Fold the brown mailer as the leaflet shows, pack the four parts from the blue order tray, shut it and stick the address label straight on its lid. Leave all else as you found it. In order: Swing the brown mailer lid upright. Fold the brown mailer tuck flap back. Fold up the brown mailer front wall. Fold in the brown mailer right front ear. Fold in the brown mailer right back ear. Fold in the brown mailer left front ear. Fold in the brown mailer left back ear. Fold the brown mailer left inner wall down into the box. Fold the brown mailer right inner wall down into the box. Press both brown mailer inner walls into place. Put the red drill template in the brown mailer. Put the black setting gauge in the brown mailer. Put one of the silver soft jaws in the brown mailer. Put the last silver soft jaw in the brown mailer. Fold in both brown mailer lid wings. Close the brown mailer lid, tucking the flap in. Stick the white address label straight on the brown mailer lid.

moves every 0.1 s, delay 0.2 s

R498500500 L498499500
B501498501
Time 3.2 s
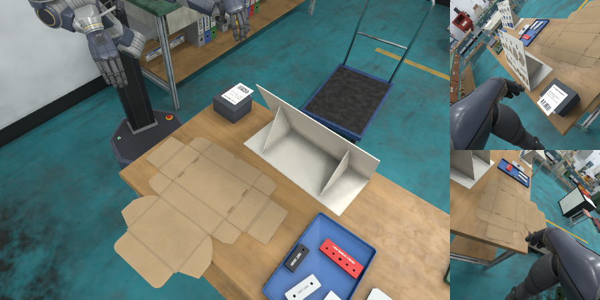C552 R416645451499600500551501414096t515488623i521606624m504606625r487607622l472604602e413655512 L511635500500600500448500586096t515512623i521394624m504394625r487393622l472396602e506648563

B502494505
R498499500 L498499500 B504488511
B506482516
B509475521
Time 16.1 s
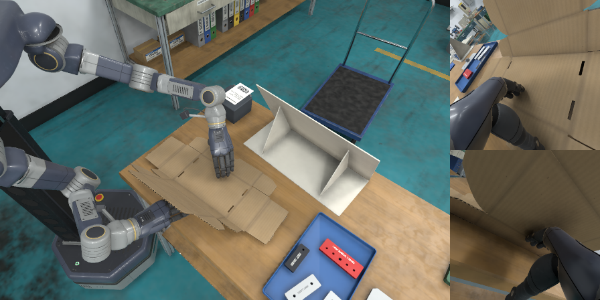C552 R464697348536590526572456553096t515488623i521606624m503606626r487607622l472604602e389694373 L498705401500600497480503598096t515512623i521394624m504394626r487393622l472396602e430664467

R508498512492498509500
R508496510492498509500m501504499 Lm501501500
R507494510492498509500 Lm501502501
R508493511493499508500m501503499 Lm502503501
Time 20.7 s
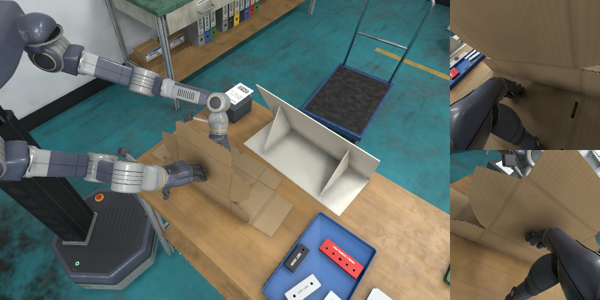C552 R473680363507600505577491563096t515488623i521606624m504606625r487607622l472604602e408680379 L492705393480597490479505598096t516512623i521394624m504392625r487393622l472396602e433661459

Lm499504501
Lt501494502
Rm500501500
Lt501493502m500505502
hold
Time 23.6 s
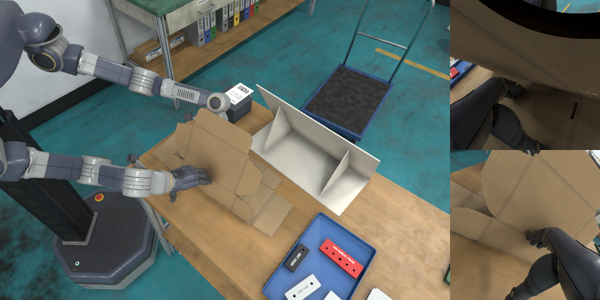C552 R476692368509599506577489563096t515488623i521609623m504607625r487607622l472604602e400685380 L492705393479597491479505598096t516511622i521394624m504393625r487393622l472396602e433661459

Ri499484505 Lm500509502
hold
Ri499484504
R498506496
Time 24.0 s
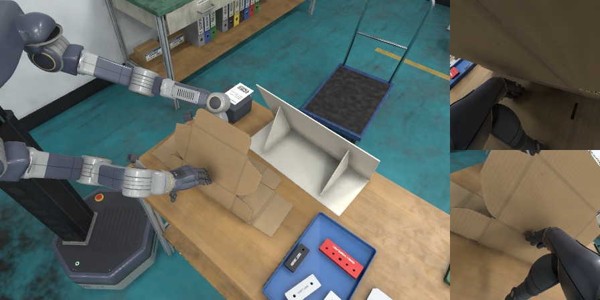C552 R476692368509599507577489563096t515488623i521607624m504607625r487607622l472604602e401685380 L492705393479597490478505598096t515511623i521394624m504393625r487393622l472396602e433661459

R494506491
R490507486i499483505
R489508484
R489509485
R489508485i499480506 Lm501509501
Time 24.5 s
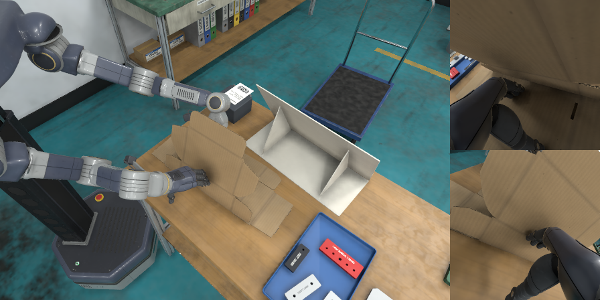C552 R473691365510599507577488563096t515488623i521610623m504607625r487607622l472604602e400686378 L492705393479597490479505598096t515511623i521394624m504393625r487393622l472396602e433661459

R489509485i499480506
R489509486i499480505
R491505489i500497501
R494499494i501513497 Lm501508502
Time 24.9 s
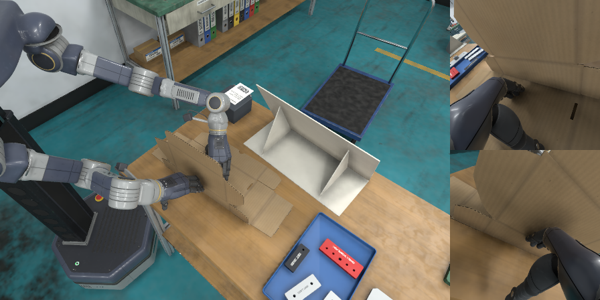C552 R469693359509599506577489563096t515488623i520593628m504606625r487607622l472604602e399688376 L492705393479597490479505598096t515512623i521394624m504394625r487393622l472396602e433661459

Ri501515496
Ri501511497
Lm500508502
hold
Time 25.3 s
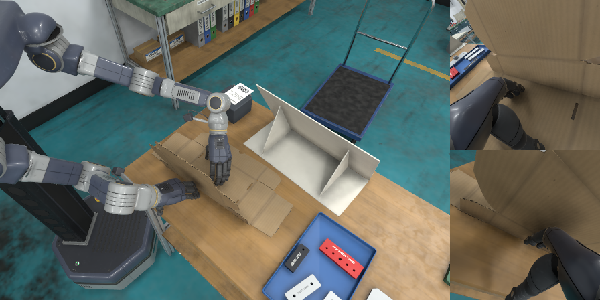C552 R467693357507600504577492563096t515488623i521601626m504606625r487607622l472604602e399688376 L492705393479597491479505598096t516511623i521394624m505394625r487393622l472396602e433661459

Lm500508502
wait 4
Lt497497500m500507502
hold
hold
R500500499 Lm500507502
hold
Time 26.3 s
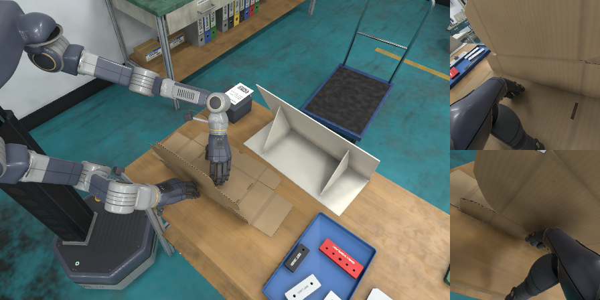C552 R467693357507600504577492563096t515488623i521606624m504606625r487607622l472604602e399688376 L492705393479597490479505598096t515510623i521394624m504394625r487393622l472396602e433661459

hold
Lm499507502
hold
Lm499507501
hold
Lt499497501
Lm500506501
hold
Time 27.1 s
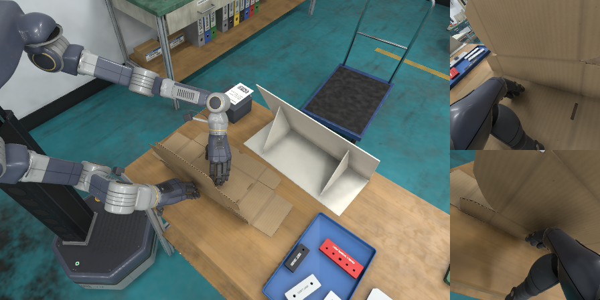C552 R467693356507600504577492563096t515488623i521606624m504606625r487607622l472604602e399688375 L492705393479597490479505598096t515511623i521394624m504395625r487393622l472396602e433661459

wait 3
Lm500505502
hold
Lt499497500
hold
Lm500505501
Lt499497501
hold
hold
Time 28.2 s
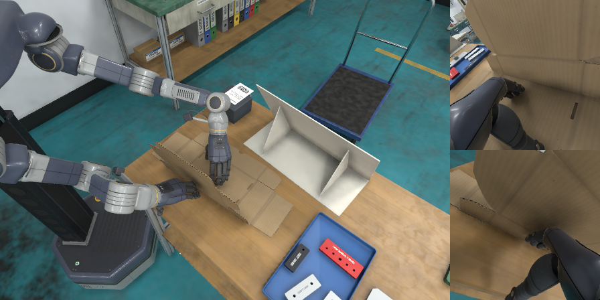C552 R467693357507600504577492563096t515488623i521606624m504606625r487607622l472604602e399688375 L492705393479597490479505598096t515510623i521394624m504394625r487393622l472396602e433661459

Lt499496501
Lm500504501
hold
Lt499497500
hold
hold
Lt499497501
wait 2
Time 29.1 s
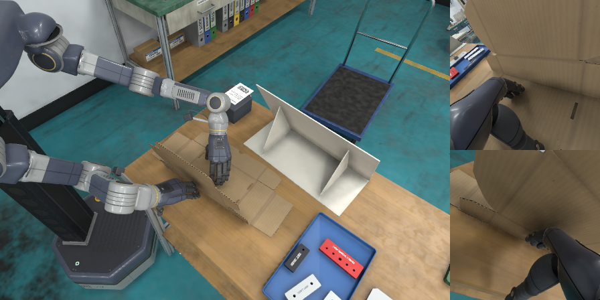C552 R467693357507600504577492563096t515488623i521606624m504606625r487607622l472604602e399688375 L492705393479597491479505598096t515510623i521394624m504394625r487393622l472396602e433661459

hold
Lm500504502
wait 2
R500501500501500499500
R498505498504500496500
R497509495507499492500e488507500
R496511493508500490500 Lt499498500m499504501
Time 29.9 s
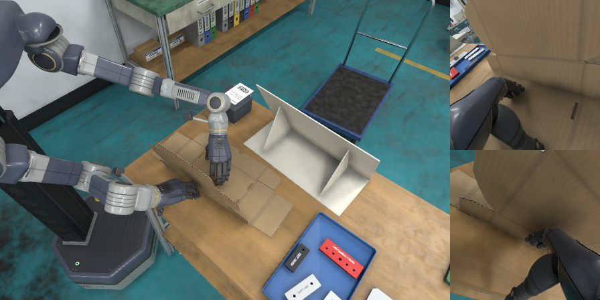C552 R467694356509599507577488563096t515488623i521606624m504606625r487607622l472604602e398689375 L492705393479597490479505598096t515510623i521394624m504394626r487393622l472396602e433661459

R496511494508500490500
R496512494508500491500
R496511494508500491500 Lt500497501
R498507496505500494500
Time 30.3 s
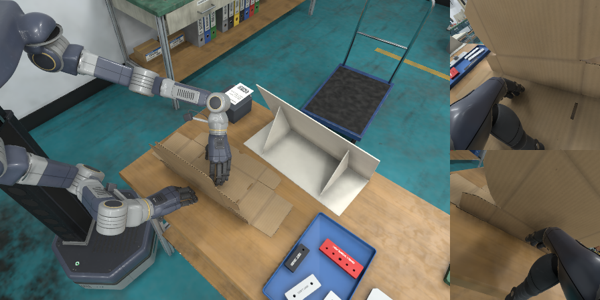C552 R466699354524595519573470561096t515488623i521606624m504606625r487607622l472604602e390693374 L492705393479597491479505598096t515510623i521394624m504394625r487393622l472396602e433661459

hold
Lm500503501
Lt500497500
Lt500498500
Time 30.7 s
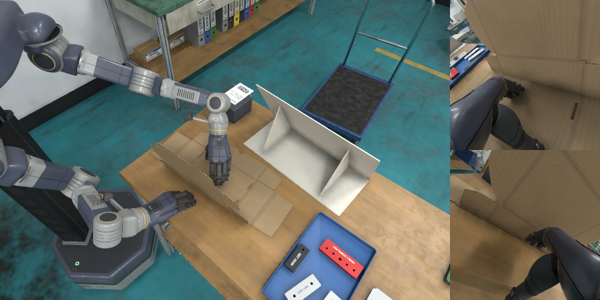C552 R465701353529593523572463559096t515488623i521606624m504606625r487607622l472604602e388694374 L492705393479597491479505598096t515510623i521394624m504394625r487393622l472396602e433661459

hold
Lt500497501
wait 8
Lt500498500
Lm499502502
hold
hold
Lm499503501
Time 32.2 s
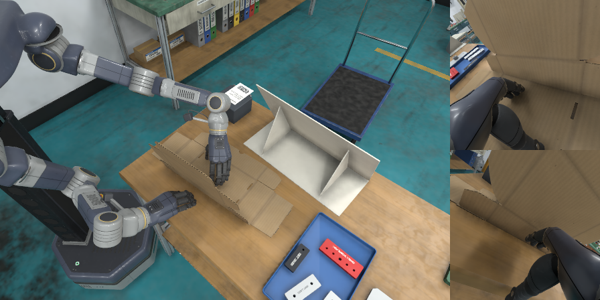C552 R465701353529593523572463559096t515488623i521606624m504606625r487607622l472604602e388694374 L492705393479597491479505598096t515510623i521394624m504393626r487393622l472396602e433661459

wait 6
Lm499503500
hold
hold
hold
hold
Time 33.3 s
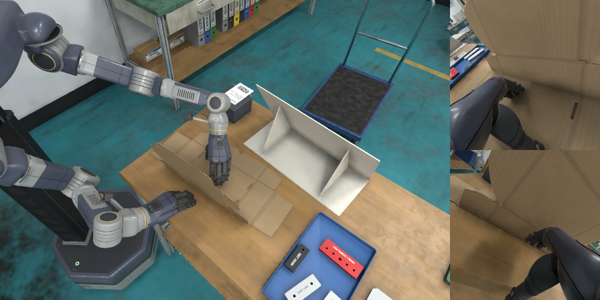C552 R465701353529593523572463559096t515488623i521606624m504606625r487607622l472604602e388694374 L492705393479597491479505598096t515510622i521394624m504394625r487393622l472396602e433661459

hold
Lm500503502
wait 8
R497500503500499501500 L497498503
R495499505 L496489506
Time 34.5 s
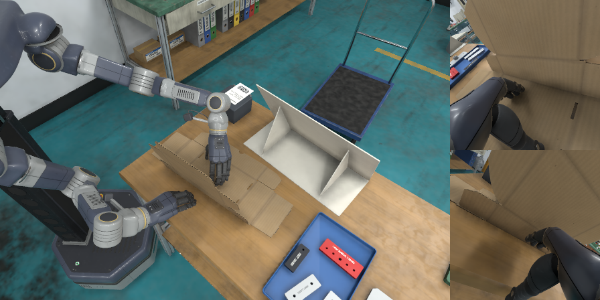C552 R465701353529593523572463559096t515488623i521606624m504606625r487607622l472604602e388694374 L492705393479597491479505598096t515510623i521394624m504394625r487393622l472396602e433661459

R494499507499500501500 L495487509501496500500t500502501m500502501e498501515
R493498507 L492490511500492500500t500503500m500498499
R492498508499500501500 L489495517500489500500t500503500
R493499508499499501500 L487498523501486500500
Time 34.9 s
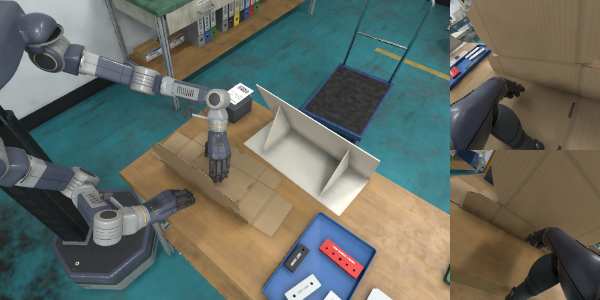C552 R464701356527594522572465560096t515488623i521606624m504606625r487607622l472604602e385695374 L491701396479597491475503597096t515510623i521394624m504396627r487393622l472396602e431663465

R494499507499499501500 L484500528501484499500
R494498507 L483500530500484499500
R493498506499500501500e496501503 L482499531500484500500e472520527
R493499506 L481499530501484500500
